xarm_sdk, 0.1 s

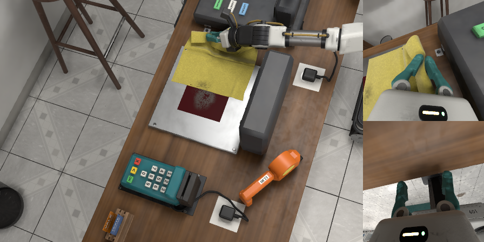R 400 46 53, 0 0 -100, 0 -100 0, 72. L 787 350 41, 87 -6 -48, -31 -84 -45, 2. Camera 437 1037 1256, 26 -29 -92, -92 -36 -14
right.set_servo_cartesian([399.5, 46.1, 53.3, 179.9, 0.1, 0.0])
right.set_gripper_position(850)
left.set_servo_cartesian([786.6, 349.7, 41.3, -137.0, -48.5, -55.5])
left.set_gripper_position(18)

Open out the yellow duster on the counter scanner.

right.set_servo_cartesian([399.5, 46.0, 53.3, 179.9, 0.1, 0.0])
left.set_servo_cartesian([786.7, 349.5, 41.5, -137.0, -48.5, -55.5])
left.set_gripper_position(20)
